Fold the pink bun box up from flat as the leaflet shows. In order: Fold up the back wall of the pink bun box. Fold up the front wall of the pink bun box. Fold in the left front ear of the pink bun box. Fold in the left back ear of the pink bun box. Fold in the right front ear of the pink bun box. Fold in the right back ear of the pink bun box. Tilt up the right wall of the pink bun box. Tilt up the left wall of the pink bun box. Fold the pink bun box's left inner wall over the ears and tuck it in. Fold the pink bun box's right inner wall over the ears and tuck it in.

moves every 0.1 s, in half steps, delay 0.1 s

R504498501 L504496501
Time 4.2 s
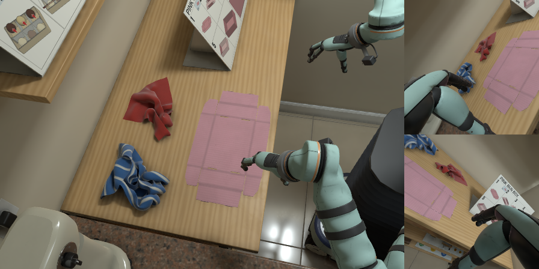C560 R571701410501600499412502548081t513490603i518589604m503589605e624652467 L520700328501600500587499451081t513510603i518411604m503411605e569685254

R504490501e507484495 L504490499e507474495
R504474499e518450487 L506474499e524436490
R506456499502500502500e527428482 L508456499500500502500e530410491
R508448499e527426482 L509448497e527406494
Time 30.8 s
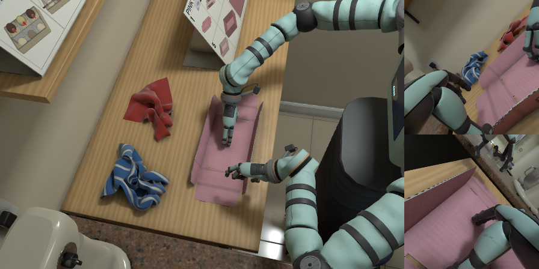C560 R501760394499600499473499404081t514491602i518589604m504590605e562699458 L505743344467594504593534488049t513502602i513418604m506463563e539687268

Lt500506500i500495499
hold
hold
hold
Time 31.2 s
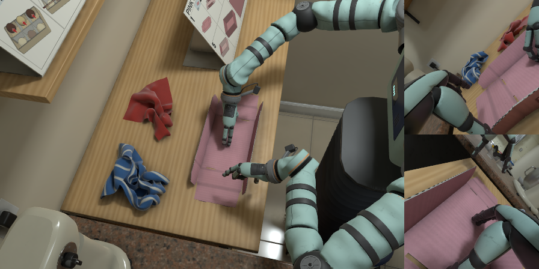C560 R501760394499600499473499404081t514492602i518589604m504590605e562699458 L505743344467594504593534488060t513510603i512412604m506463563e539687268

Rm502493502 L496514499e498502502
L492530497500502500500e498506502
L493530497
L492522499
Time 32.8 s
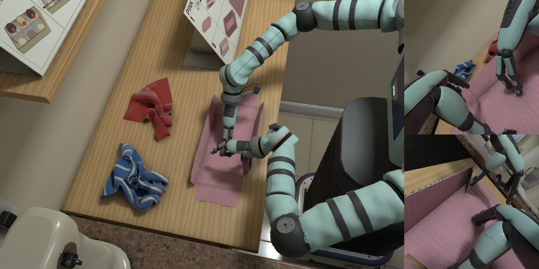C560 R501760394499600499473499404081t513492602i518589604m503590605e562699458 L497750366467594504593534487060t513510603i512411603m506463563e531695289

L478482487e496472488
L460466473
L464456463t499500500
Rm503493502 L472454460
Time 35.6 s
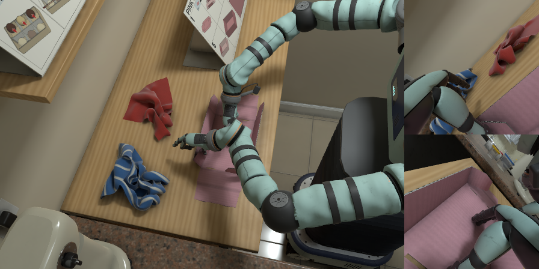C560 R501760393500600499473499404081t513492603i518589604m504590605e562699458 L466750374467594505593533485062t513511603i512411603m506463563e527690301

L511482476500498500500
L520468457500496500500t500499500e502474455
L512458446500492500500t499499500
L499456448500488500500
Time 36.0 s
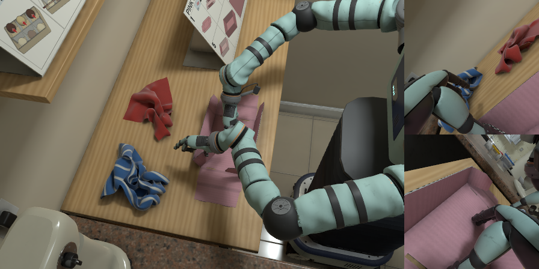C560 R501760394500600499473499404081t513492603i518589604m504590605e562699458 L468745368467594504593534487061t514511603i512411603m506463563e527688296

L495472466500490500500t499500500
hold
Rm502494502
hold
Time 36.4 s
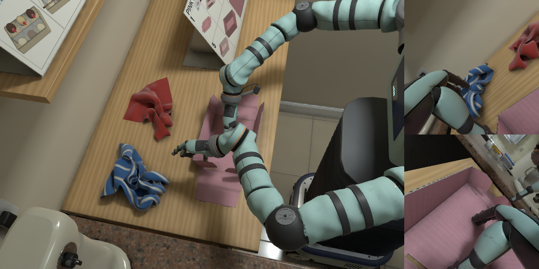C560 R501760393500600499473499404081t513492603i518589604m504590605e562699458 L468740362466594503594534492061t513510603i512411603m506463563e528684291

Rt499502500 L500498500
hold
hold
L502498500
hold
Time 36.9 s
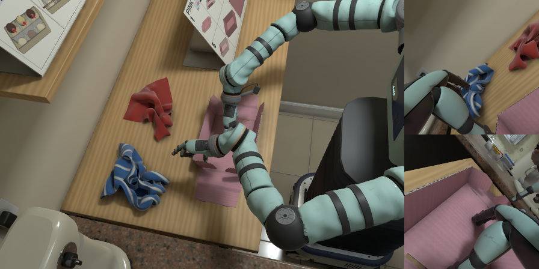C560 R501760393499600499474499404081t513492603i518589604m503590605e562699458 L468740362466594503594534492061t512510603i512411603m506463563e528684291

L500498500
Rm502494503
hold
hold
R506496499 L511502505497514496500
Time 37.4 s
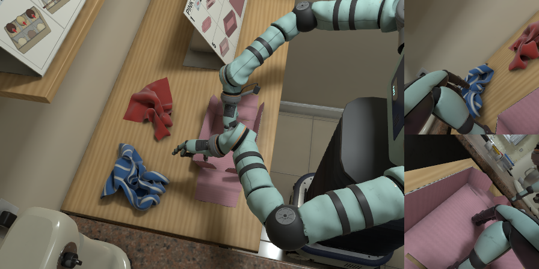C560 R501760394499600499474499404081t513492603i518589604m503590605e562699458 L468740362466594503594534492061t512510603i512411603m506463563e528684291

R506474501506500497500 L521506509495530493500
R506462501502514502500t500498501m502495501 L526504510493534491500
R508460501499528504500t500496500m499503498 L530502512493534491500e502478488
R513464504497534507500m498505498 L532502514495536491500e501478492
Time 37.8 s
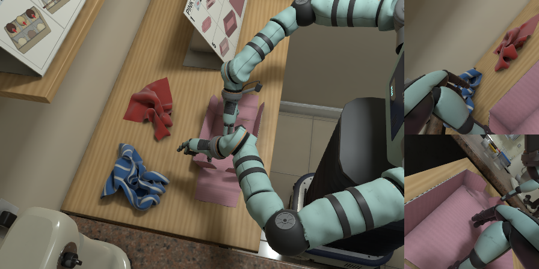C560 R501755394499600500467500406081t512492603i518589604m506584608e563696461 L472742364472596505592528472061t513510603i512411603m506463563e528682288

R511466508497536508500t501498500m498505498 L532504514495536491500e501480492
R511470508497534507500 L530504514495534491500
R511474507495534507500 L528504514493534491500
R511478507495536507500 L530504514493536491500
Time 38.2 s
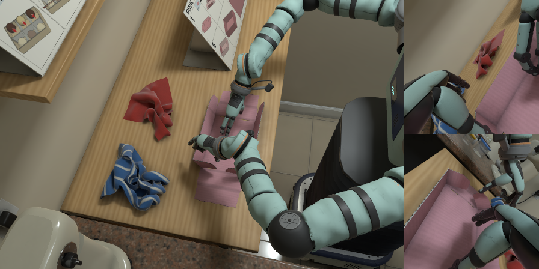C560 R503748395493600499443495418081t513489603i518589604m503589605e565688468 L479744368480598506582520447061t513510603i512411603m506463563e529677285

R513480508497536507500 L535504515495536491500
R516480510497536507500 L537504517495534491500
R518482512495536509500 L539504517493534491500
R518484514495536509500 L535506517493534491500e492464529
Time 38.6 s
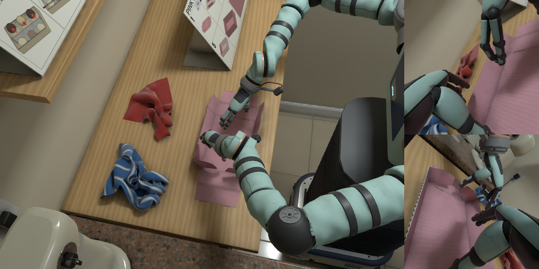C560 R506744397487599498423489437081t513489603i518589604m503590605e569688473 L486745371488599506566512426061t513510603i512411603m506463563e528673286

R518486516497536507500 L531510516493534491500e492456540
R518486516497536507500 L528518512493536491500e492458546
R521486517495536509500 L526528510493536491500e492462558
R525488519495536509500 L517544508493534491500e491498550
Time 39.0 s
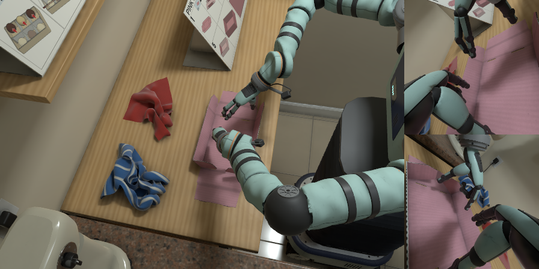C560 R509741401481598499410483460081t513489603i518589604m503590605e573693476 L493749374496600502544504410061t513510603i512411603m506463563e527665293

R527490520497536508500 L513554508493530493500e493552519
R527492520497534507500 L513542506497520496500e496560501
R527492518497534507500 L510526499
R527492520499536508500 L506516497
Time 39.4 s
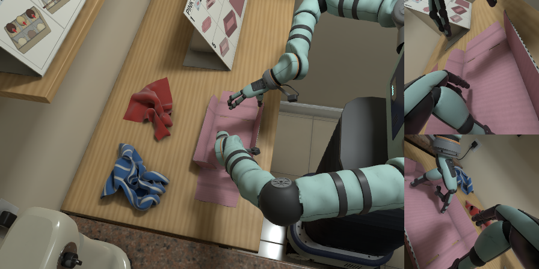C560 R514739406475597502404476486081t513489603i518589604m503590605e577699477 L495759376500600499528499404061t513510603i512411603m506463563e525670299

R529496522499536506500 L506514499
R529504522497536507500 L504512499
R529512522497536507500 L502512500
R530520524497536507500e518548485 L504514497i501500500
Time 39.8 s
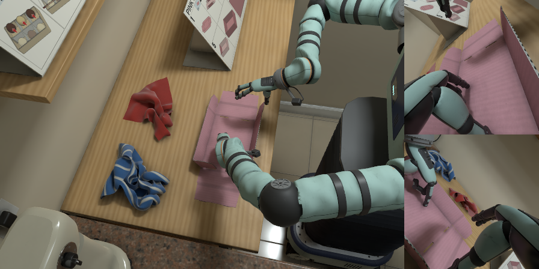C560 R520739411471595506405470513081t513489603i518589604m503590605e580706476 L496761376500600500527500404062t512511603i512411603m506463563e525672299

R528524524497534507500 Lt501499501
R516518514501520504500
Lt502498501
R500502500 L502512498i502501501
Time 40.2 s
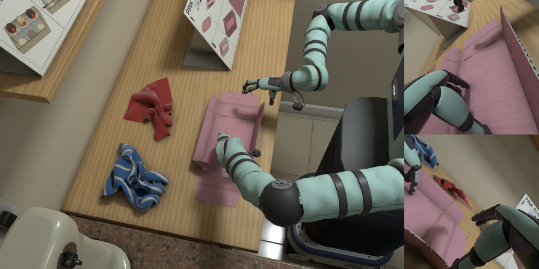C560 R525743415468594511411467532081t513489603i518589604m503590605e584716473 L496761376500600500528500404062t511512603i512411603m506463563e525673299

R500500500500500498500 Lt502498501
Lt502498501i502501500
Lt503497501
hold
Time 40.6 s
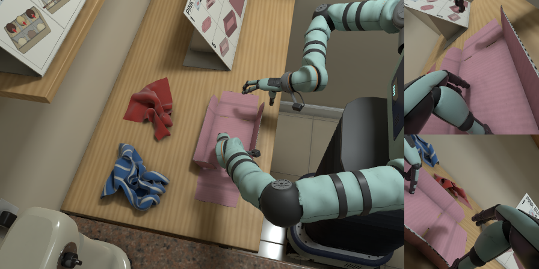C560 R525743415469594511411467532081t513489603i518589604m503590605e584716473 L496761376500600500528500404062t512512603i513411603m506463563e525673299

Li502503501
R500498498 Li502505502
R498498498 Lt502496501i501507502
Li501508503
Li501510503
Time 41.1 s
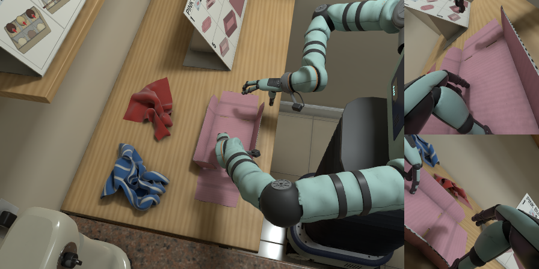C560 R524743415469595511411467532081t513489603i518589604m503590605e584716473 L496761376500600500528500404063t513512603i513411603m506463563e525673299

Lt502495502i501512503
Li502513503
Lt503494502i502514503
Ri499500500m500496500 Li502514503
